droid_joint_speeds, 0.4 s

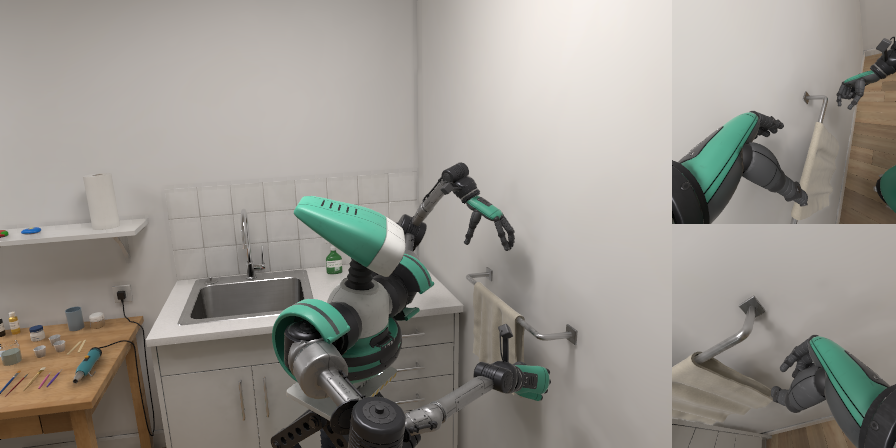R joints 90 31 -92 108 -103 22 -94, 421 173 1023, -41 80 -43, 91 39 -13, 14, tips 15 26 124, 15 67 125, 6 43 74, -10 41 66, -22 39 59. L joints 70 119 -4 120 125 -96 24, 251 350 1287, 0 0 -100, -100 0 0, 96, tips 15 12 123, 21 -106 124, 4 -106 125, -13 -107 122, -28 -104 102. Torso joints 248. Camera 705 -942 1689, -59 77 -24, 80 60 -5

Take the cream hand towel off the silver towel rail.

[-0.55, -0.18, -0.21, -0.26, -0.13, -0.98, -0.21, 0.86, 0.000, 0.000, 0.000, 0.000, 0.000, 0.000, 0.000, 0.000, 0.000, 0.000, 0.000, 0.000, -0.002, 0.000, 0.003, 0.00, 0.00, 0.00, 0.00, 0.00, 0.00, 0.00, 0.00, 0.000, 0.000, 0.000, 0.000, 0.000, 0.000, 0.000, 0.000, 0.000, 0.000, 0.000, 0.000, 0.000, 0.000, 0.000, 0.000]
